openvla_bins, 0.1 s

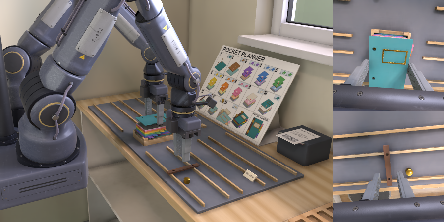R 44 122 1053, -1 94 35, 48 31 -82, 33. L -43 19 1272, -1 94 35, 48 31 -82, 75. Base. Camera 552, 1 -94 -35

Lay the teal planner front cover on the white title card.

128 128 128 128 128 128 76 128 129 128 128 128 128 151 128 128 128
